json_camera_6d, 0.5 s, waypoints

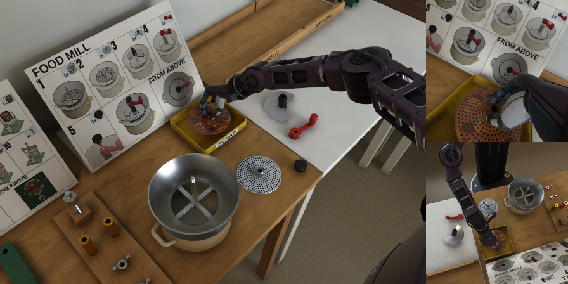R -10 -79 1001, -26 75 61, -70 -59 42, 14, tips 14 25 104, 20 51 105, 5 53 105, -9 36 47, -18 35 43. Base. Camera 804, 0 -61 -79
{"arm": {"position": [-0.010, -0.079, 1.001], "rotation": [-0.670, 0.318, -0.671, -0.695, -0.586, 0.416], "gripper": 0.014, "thumb": [0.014, 0.025, 0.104], "index": [0.020, 0.051, 0.105], "middle": [0.005, 0.053, 0.105], "ring": [-0.009, 0.036, 0.047], "little": [-0.018, 0.035, 0.043]}, "base": [0.000, 0.000, 0.000]}

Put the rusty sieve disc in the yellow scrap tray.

{"arm": {"position": [-0.011, -0.069, 1.015], "rotation": [-0.670, 0.311, -0.674, -0.695, -0.582, 0.422], "gripper": 0.000, "thumb": [0.014, 0.039, 0.100], "index": [0.019, 0.047, 0.104], "middle": [0.005, 0.045, 0.102], "ring": [-0.009, 0.036, 0.047], "little": [-0.018, 0.035, 0.043]}, "base": [0.000, 0.000, 0.000]}
